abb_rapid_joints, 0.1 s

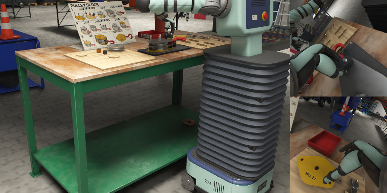R joints 58 52 -27 87 88 -79 63, 633 -213 993, 0 44 -90, 100 0 0, 57, tips 13 -8 104, 13 86 105, 5 37 62. L joints 75 68 -67 113 125 -62 -21, 436 121 947, 2 -1 -100, 2 100 -1, 19, tips 12 -22 104, 17 -53 105, 3 -54 105. Torso joints 230. Base. Camera -866 1477 1248, 70 -62 -35, -66 -75 1
T_ROB_R: MoveAbsJ [57.9,51.7,-27.0,86.7,87.6,-79.1,63.4], vmax, fine, tool0;
T_ROB_R: g_MoveTo 56.7;
T_ROB_R: Set_thumb [12.8,-7.7,104.1];
T_ROB_R: Set_index [12.7,86.4,104.7];
T_ROB_R: Set_middle [5.3,36.7,62.5];
T_ROB_L: MoveAbsJ [75.3,67.9,-66.9,113.1,125.1,-62.4,-21.2], vmax, fine, tool0;
T_ROB_L: g_MoveTo 19.1;
T_ROB_L: Set_thumb [12.4,-21.8,104.2];
T_ROB_L: Set_index [17.3,-53.3,105.2];
T_ROB_L: Set_middle [3.1,-53.8,105.3];
Set_torso [230.1];
Set_base [0.0,0.0,0.0];

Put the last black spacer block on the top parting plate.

T_ROB_R: Set_thumb [13.1,-7.4,104.4];
T_ROB_R: Set_index [12.8,86.0,105.2];
T_ROB_R: Set_middle [5.3,36.7,62.1];
T_ROB_L: MoveAbsJ [75.0,67.6,-67.0,113.1,124.4,-62.1,-21.2], vmax, fine, tool0;
T_ROB_L: g_MoveTo 4.6;
T_ROB_L: Set_thumb [13.0,-36.9,100.2];
T_ROB_L: Set_index [17.0,-43.2,102.0];
T_ROB_L: Set_middle [3.4,-48.3,103.5];
Set_base [-0.1,0.2,0.0];
